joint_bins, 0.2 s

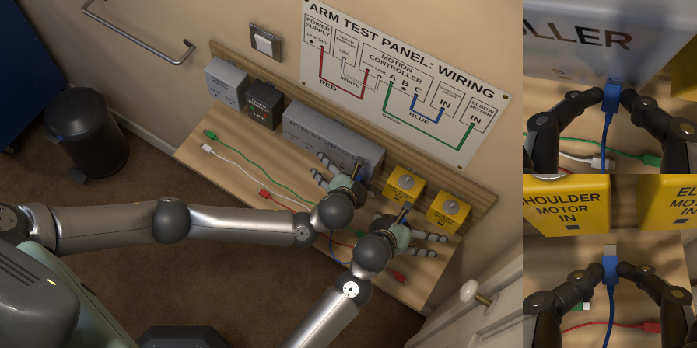R joints 21 0 0 91 -13 -68 92, 730 -197 134, 68 8 -73, 18 -98 5, 9, tips 0 -14 144, 23 104 128, 0 13 146, -23 100 132. L joints 48 -13 -57 52 35 -75 125, 740 -51 135, 65 23 -73, 27 -96 -5, 14, tips 0 18 144, 23 -103 128, 0 -13 146, -23 -102 130. Torso joints 821. Base. Camera 227 -325 1395, 26 33 -91, 71 -70 -5

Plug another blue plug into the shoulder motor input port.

128 128 128 128 128 128 128 1 128 128 128 128 128 128 128 128 128 128 128 128 128 132 123 139 134 119 125 29 128 129 127 128 128 128 128 127 128 128 128 128 128 128 128 128
